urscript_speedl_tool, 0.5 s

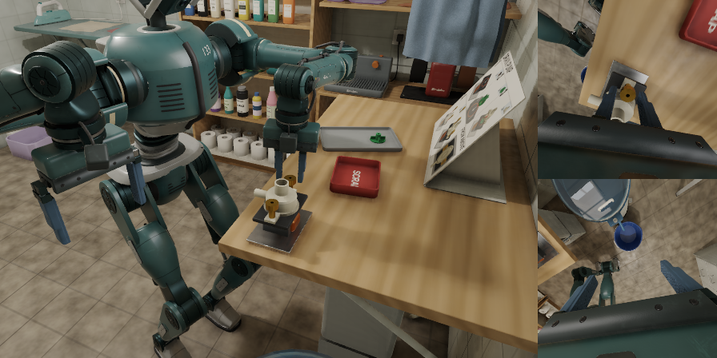R -244 346 446, 0 100 0, -65 0 -76, 110. L 44 448 714, -1 100 -1, 98 1 -22, 36. Base. Camera 560, 0 54 84, 100 0 0

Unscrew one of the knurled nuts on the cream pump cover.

speedl(in_tool([0.000, 0.000, 0.000, 0.00, 0.00, 0.00]), a=5) # right
rq_move(0) # right
speedl(in_tool([0.000, 0.001, 0.000, 0.00, 0.00, 0.00]), a=5) # left
rq_move(220) # left
set_base([0.000, 0.000, 0.000])
